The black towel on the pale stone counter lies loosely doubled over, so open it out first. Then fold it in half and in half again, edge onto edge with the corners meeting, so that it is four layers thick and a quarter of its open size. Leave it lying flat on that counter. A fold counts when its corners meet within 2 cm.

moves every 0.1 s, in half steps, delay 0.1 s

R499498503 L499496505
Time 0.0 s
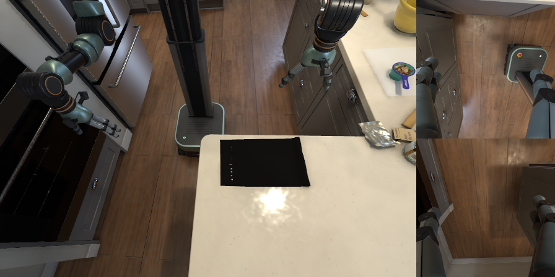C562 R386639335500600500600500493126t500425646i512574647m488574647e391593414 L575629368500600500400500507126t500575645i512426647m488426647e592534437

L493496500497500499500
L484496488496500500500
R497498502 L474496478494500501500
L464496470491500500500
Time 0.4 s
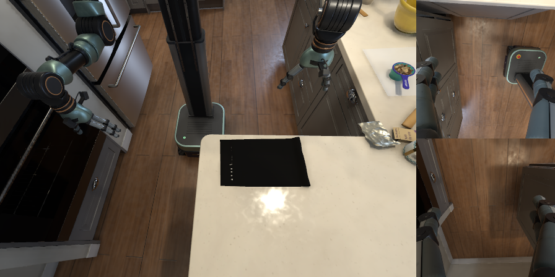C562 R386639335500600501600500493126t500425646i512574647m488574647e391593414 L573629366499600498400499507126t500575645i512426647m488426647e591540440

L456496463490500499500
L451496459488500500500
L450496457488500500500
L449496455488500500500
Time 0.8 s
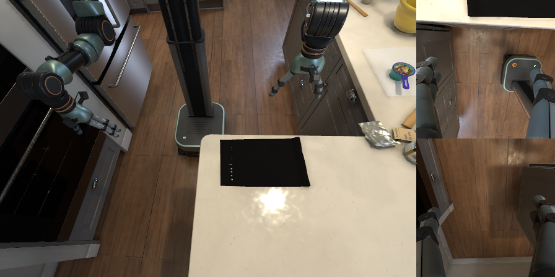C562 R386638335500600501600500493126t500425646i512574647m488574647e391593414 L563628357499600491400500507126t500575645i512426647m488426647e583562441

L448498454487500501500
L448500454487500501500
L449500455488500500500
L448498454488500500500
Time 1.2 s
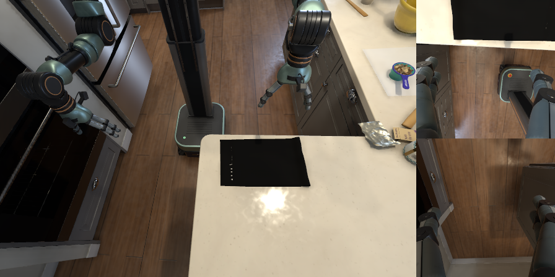C562 R386638335500600501600500493126t500425646i512574647m488574647e391593414 L552629346498598481400500507126t500575645i512426647m488426647e570579436

L449496455487500501500
L450496457487500501500
L450496457488500500500
L447498456488500500500
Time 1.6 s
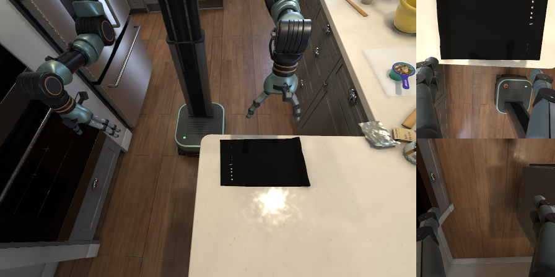C562 R386638335500600501600500493126t500425646i512574647m488574647e391593414 L541628335498596473400500507126t500575645i512426647m488426647e556589429

L447498456487500501500
L449498455487500501500
L450498457487500501500
L457500460488500500500
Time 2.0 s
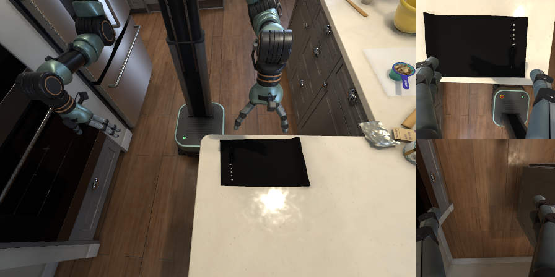C562 R386639335500600501600500493126t500425646i512574647m488574647e391593414 L530628325497593464400500507126t500575645i512426647m488426647e541595423

L466498469489500501500
L481496483
hold
L501498502
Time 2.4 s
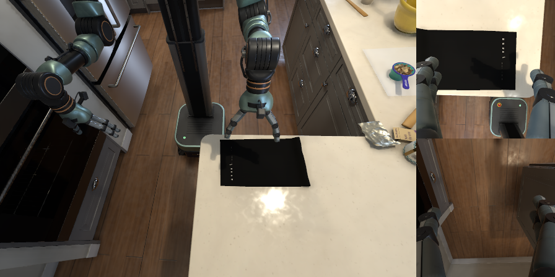C562 R386639335500600501600500493126t500425646i512574647m488574647e391593414 L524628319496591459400499507126t500575645i512426647m488426647e532597419

hold
hold
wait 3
L500496504
hold
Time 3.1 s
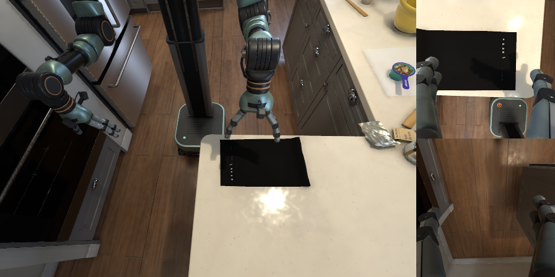C562 R386639335500600501600500493126t500425646i512574647m488574647e391593414 L524628319496591459400499507126t500575645i512426647m488426647e532597419

hold
hold
L499498503
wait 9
L497496502499500503500
L493494500497498506500
L488494495493496508500
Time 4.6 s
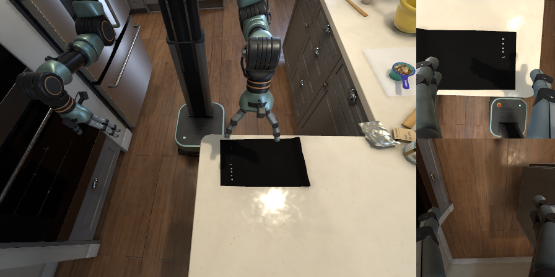C562 R386639335500600501600500493126t500425646i512574647m488574647e391593414 L524628319496591459400499507126t500575645i512426647m488426647e532597420

L480492493491494512500
L472486488489492518500
L466482485488490523500
L463478484486488529500
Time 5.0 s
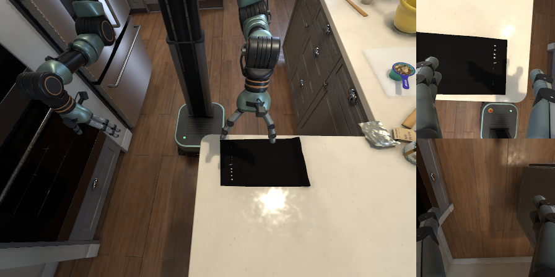C562 R386638335500600501600500493126t500425646i512574647m488574647e391593414 L519626317489588453401489503126t500575645i512426647m488426647e532597421

L458474483485486534500
L455466482483484539500
L450458480483482547500
L451450482483482551500
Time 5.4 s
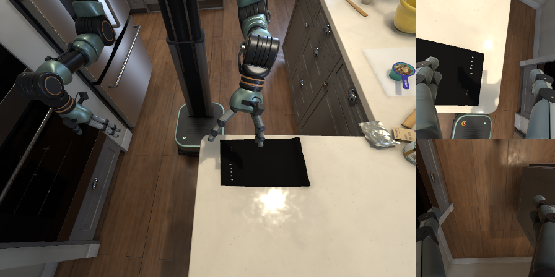C562 R386639335500600501600500493126t500425646i512574647m488574647e391593414 L511622313476579444405468496126t500575645i512426647m488426647e532598422

L449442483484480557500
L452434484486478564500
L455424486488478571500
L463416491491478577500
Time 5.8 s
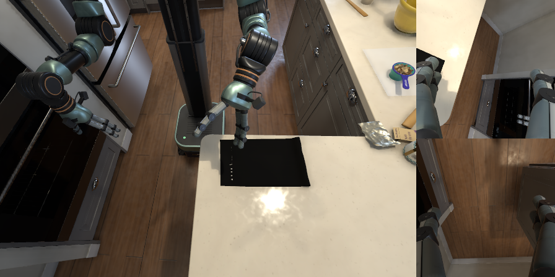C562 R386639335500600501600500493126t500425646i512574647m488574647e391593414 L498608307455554429432427488126t500575645i512426647m488426647e532599425

L472410495493480580500
L481404499495480588500
L497404502499482591500
L510404506500482597500
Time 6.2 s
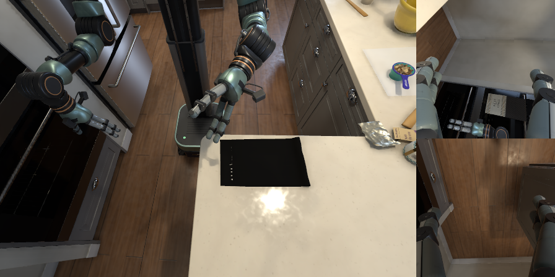C562 R386639335500600501600500493126t500425646i512574647m488574647e391593414 L491587305445518419490402484126t500575645i512426647m488426647e533599429

L526406508503484602500
L539412512504488608500
L554422513505490610500
L568436514506490612500
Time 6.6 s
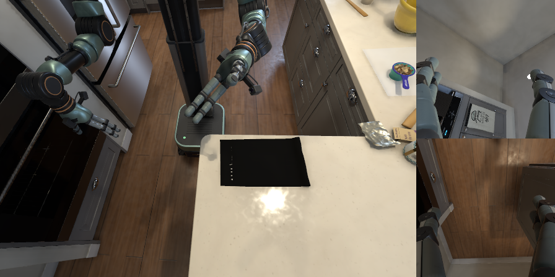C562 R386639335500600501600500493126t500425646i512574647m488574647e391593414 L497566306456481412563424484126t500575645i512426647m488426647e533600433

L579450517506492616500
L584468519506492616500
L589488518505492614500
L590508520504492613500
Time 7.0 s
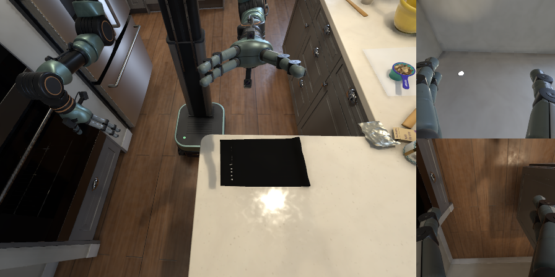C562 R386639335500600501600500493126t500425646i512574647m488574647e391593414 L515556309489462408599502487126t500575645i512426647m488426647e534601438

L587528524504490613500
L582546527504488613500
L571562528504486608500
L560572528505482605500
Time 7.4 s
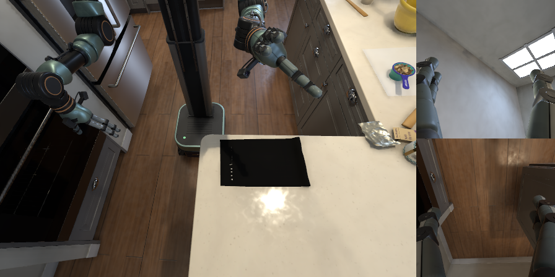C562 R386639335500600501600500493126t500425646i512574647m488574647e391593414 L535562313525473407563578494126t500575645i512426647m488426647e534601443

L547578526505480601500
L532580521505478598500
L516576512506476591500
L500568500507476586500
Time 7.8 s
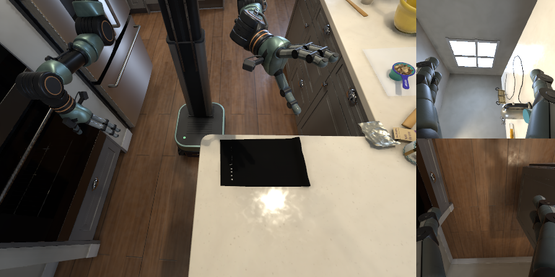C562 R386638335500600501600500493126t500425646i512574647m488574647e391593414 L547580318547507412490599502126t500575645i512426647m488426647e533601444

L483556491510480577500
L469544486512482574500
L456534484513486566500
L445524485514488561500
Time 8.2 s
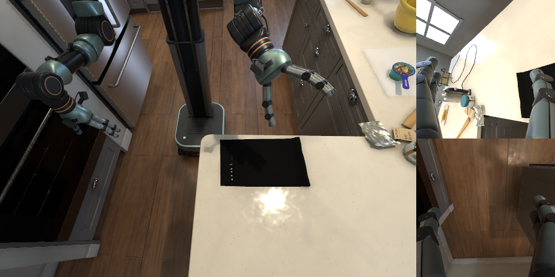C562 R386639335500600501600500493126t500425646i512574647m488574647e391593414 L544594317545543422433575502126t500575645i512426647m488426647e529601435

L440516488516492556500
L438508489517494550500
L439502494516496544500
L442496499516498539500
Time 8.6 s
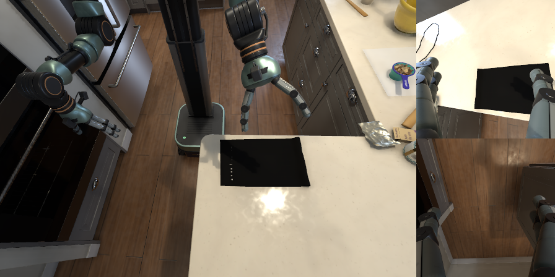C562 R386639335500600501600500493126t500425646i512574647m488574647e391593414 L531600314527567431408540503126t500575645i512426647m488426647e524600423

L445494501515500535500
L451492503514502529500
L459490505511502524500
L464488505509502520500
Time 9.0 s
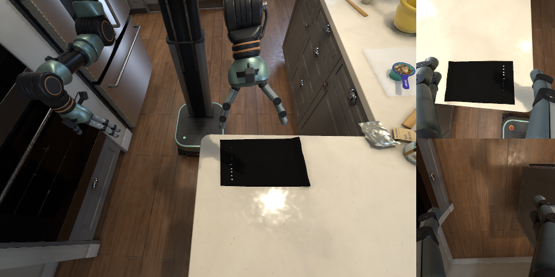C562 R386639335500600501600500493126t500425646i512574647m488574647e391593414 L518600313508579440401514505126t500575645i512426647m488426647e521597415

L472490504509502516500
L480492505506500510500
L489494504503500505500
L493496504
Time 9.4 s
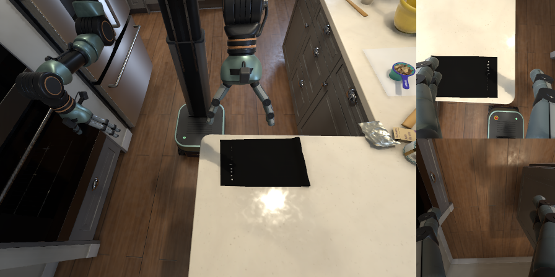C562 R386639335500600501600500493126t500425646i512574647m488574647e391593414 L512598314498583445400502506126t500575645i512426647m488426647e520596411

L499496503501500502500
hold
L501498502
hold
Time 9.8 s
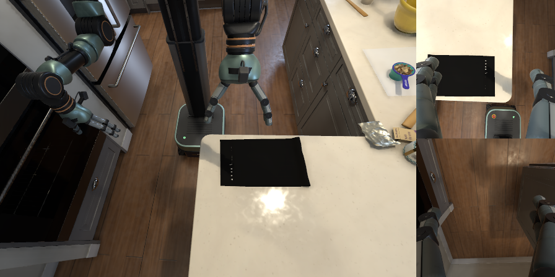C562 R386639335500600501600500493126t500425646i512574647m488574647e391593414 L511597314496584446400500507126t500575645i512426647m488426647e520595410

R501500502 L499502503
R501508502e501508497 L499508503e499510498
R499520503e501520497 L499518503e500520496
R499530503e499532498 L501528502e500530496
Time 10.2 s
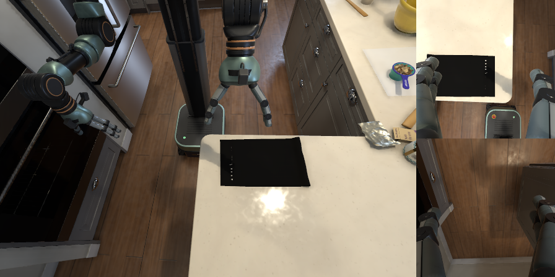C562 R386640335500600500600500493126t500425646i512574647m488574647e391594414 L511599314496584446400500507126t500575645i512426647m488426647e519596410

R499538503e499538498 L501538502e499538498
R501546502e499540498 L501546502e499542503
R501546502e499538498 L499548503e499542503
R499544503e499540498 L499544503e498542501
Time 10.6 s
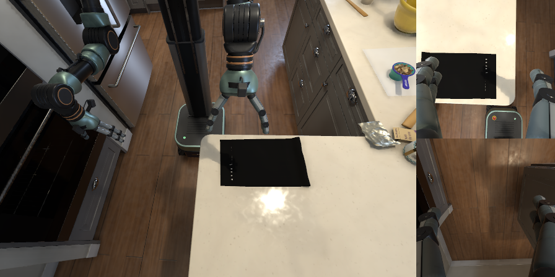C562 R386650335500600501600500493126t500425646i512574647m488574647e391602414 L511609314496584446400500507126t500575645i512426647m488426647e520604411

R499542503e499542498 L499540503e499542498
R499540503e501540497 L499538503e501542497
R501538502e501540497 L499538503e499540498
R501536502e501540497 L501538502e501540497
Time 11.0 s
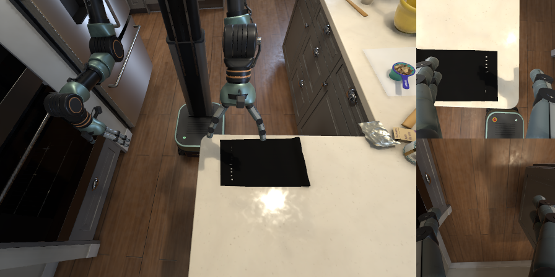C562 R386660335500600501600500493126t500425646i512574647m488574647e391611414 L511618314496584446400500507126t500575645i512426647m488426647e519614411

R499538503e499540498 L501538502e501540497
R499540503e499540498 L499540503e499540498
R499540503e499540498 L499540503e499540498
R501540502e501538497 L499538503e499540498
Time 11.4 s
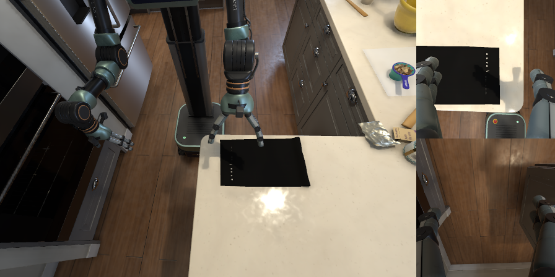C562 R386669335500600500600500493126t500425646i512574647m488574647e391620414 L511628314496584446400500507126t500575645i512426647m488426647e519623411

R501538502e501538497 L501538502e499538498
R501538502e501540497 L501538502e499540498
R499536503e499538498 L499536503e501540497
R499536503e499538498 L499536503e499538498
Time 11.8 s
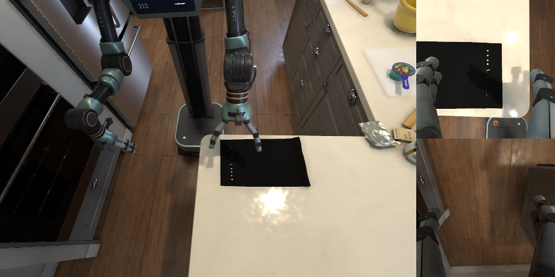C562 R386678335500600501600500493126t500425646i512574647m488574647e391630414 L511637314496584446400500507126t500575645i512426647m488426647e519632411

R499536503e498538497 L499536503e499538498
R499536503e500538496 L501536502e500538496
R500534500e500538496 L501534502e500538496
R500528500e500538496 L499528503e500536493
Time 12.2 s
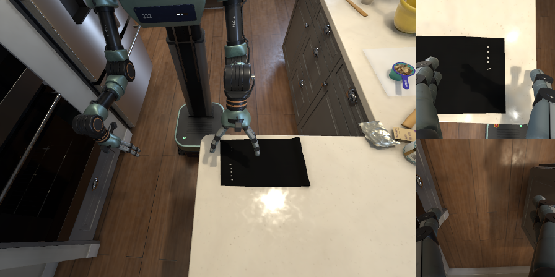C562 R386686335500600501600500493126t500425646i512574647m488574647e391638414 L511645314496584446400500507126t500575645i512426647m488426647e520641411

R501518502e500528496 L499518503e498526492
hold
hold
hold
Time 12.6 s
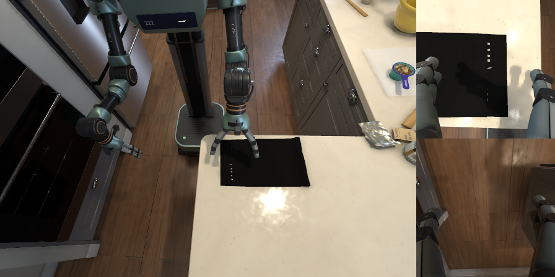C562 R386690335500600501600500493126t500425646i512574647m488574647e391644414 L511649314496584446400500507126t500575645i512426647m488426647e519646410

R499500503
hold
Lt500497500i500503500m500503500
L499502503t500489500i500511500m500511500
L500508504t500488500i500512500m500512500
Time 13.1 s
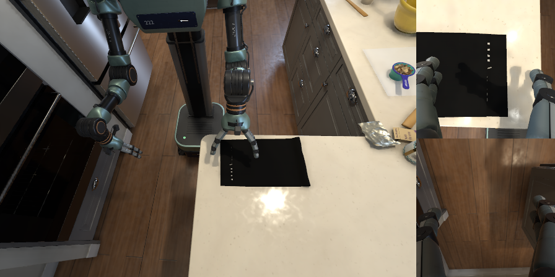C562 R386690335500600501600500493126t500425646i512574647m488574647e391644414 L511649314496584446400500507126t500573646i512428647m488428647e519646410

L500514504t500489500i500511500m500511500
L501518506t500492500i500511500m500511500
L501518506t500494500i500511500m500511500
L501518506t500495500i500511500m500511500
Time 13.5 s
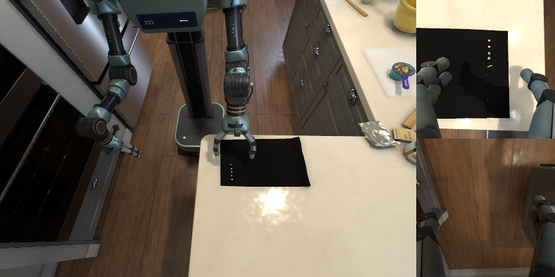C562 R386690335500600501600500493126t500425646i512574647m488574647e391644414 L511652315496584446400500507100t500560646i512443647m488443647e520647412

L500516507t500494500i500511500m500511500
L499512505t500493500i500511500m500511500
L499506503t500492500i500511500m500511500
L499502503500502500500t500492500i500510500m500510500
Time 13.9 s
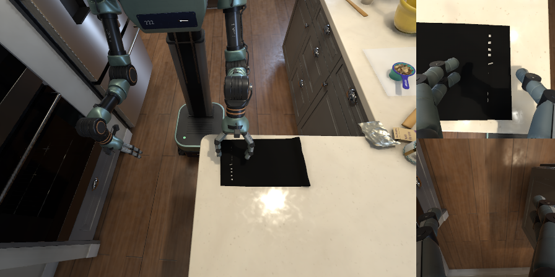C562 R386690335500600501600500493126t500425646i512574647m488574647e391644414 L511656316496584446400500507080t500552646i512456647m488456647e520648415

Lt500491500i500505500m500505500
Lt500491500i500504500m500504500
Lt500491500
Lt500500499i500504499m500504499
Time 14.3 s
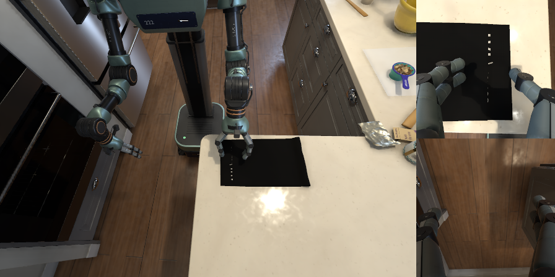C562 R386690335500600501600500493126t500425646i512574647m488574647e391644414 L511656316496584446400500507062t500542646i512463647m488463647e520648415

Lt500490498i500511498m500511498
Lt500494500i500503500m500503500
L500500500503498498500t500488500i500504500m500504500
L500500500507498496500t500496501i500503501m500503501
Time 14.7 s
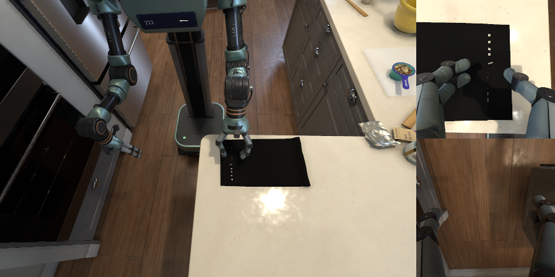C562 R386690335500600501600500493126t500425646i512574647m488574647e391644414 L511656316496584446400500507048t500534645i512470646m488470646e520648415

L498502497510498494500t500495500
L499504494512496493500t500494498i500505499m500505499
L498504492516496491500t500498500i500501500m500501500
L496504493517496490500
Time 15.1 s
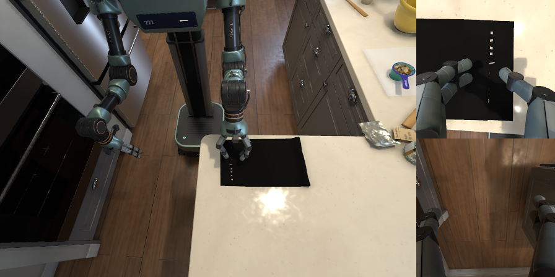C562 R386690335500600501600500493126t500425646i512574647m488574647e391644414 L511657315502589454400504505037t500527645i512473646m488473646e516647411

L497504495517496493500
L497504495517496493500
L498504497512498493500
L498502497509498495500
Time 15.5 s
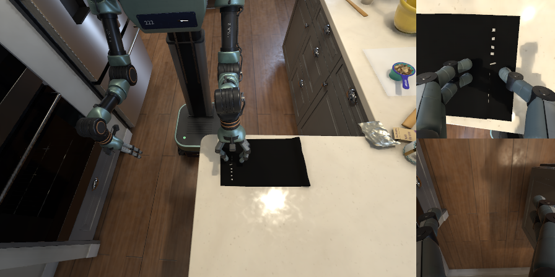C562 R386690335500600501600500493126t500425646i512574647m488574647e391644414 L510659313508593465401510503038t500528646i512473646m488473646e510643404

L499502498505498497500
L500504500
L501506502
L499506503
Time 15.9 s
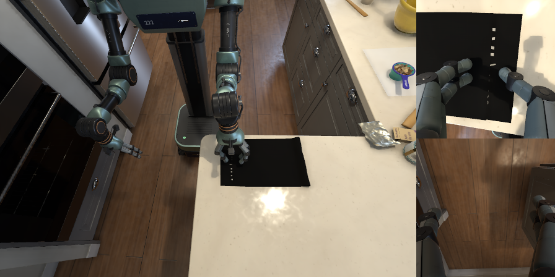C562 R386690335500600501600500493126t500425646i512574647m488574647e391644414 L510660312510594469401512503038t500528646i512473646m488473646e509642401

L499506503
L499504503
L499504503
L499506503
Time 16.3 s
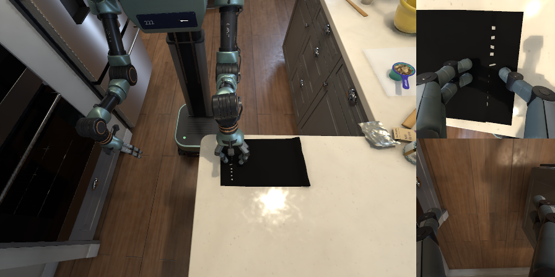C562 R386690335500600501600500493126t500425646i512574647m488574647e391644414 L510662313510594468401512503038t500528646i512473646m488473646e508642402

L501506502
L501504502
L502504503
L500504504
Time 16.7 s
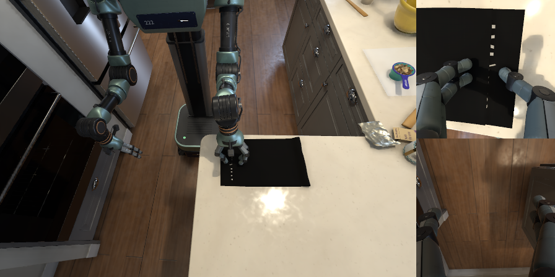C562 R386690335500600501600500493126t500425646i512574647m488574647e391644414 L510663312510594468401512503038t500528646i512473646m488473646e509642403

L501498502
hold
L501498502
hold
hold
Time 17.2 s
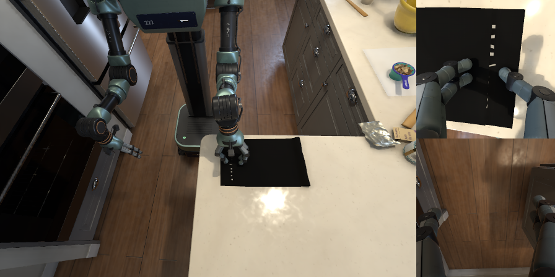C562 R386690335500600501600500493126t500425646i512574647m488574647e391644414 L510663313510594468401512503038t500528646i512473646m488473646e509642403

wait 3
L501500502
L501502502
hold
L501502502
hold
L499502503
L495502503
L489502501
L485502502
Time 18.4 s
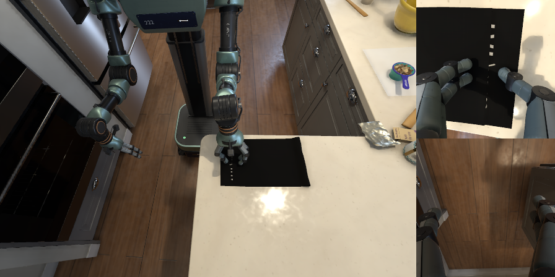C562 R386690335500600501600500493126t500425646i512574647m488574647e391644414 L510663313510594468401512503037t500527645i512473646m488473646e508643403

L480502502t500503501
L480502502t500504501
L479502500t500505501
L478502501t500506501
